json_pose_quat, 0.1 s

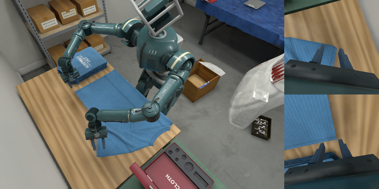R 509 -316 899, 1 1 -100, 100 -2 1, 42. L 623 185 893, 27 42 -87, 84 -55 0, 42. Base. Camera 683 623 1871, -39 -46 -80, -76 65 0
{"right": {"position": [0.509, -0.316, 0.899], "rotation": [0.001, 0.713, 0.701, 0.005], "gripper": 0.042}, "left": {"position": [0.623, 0.185, 0.893], "rotation": [0.122, -0.849, -0.461, -0.227], "gripper": 0.042}, "base": [0.000, 0.000, 0.000]}

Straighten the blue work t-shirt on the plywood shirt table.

{"right": {"position": [0.502, -0.320, 0.868], "rotation": [-0.004, 0.710, 0.704, 0.003]}, "left": {"position": [0.629, 0.191, 0.864], "rotation": [0.123, -0.849, -0.461, -0.226]}}
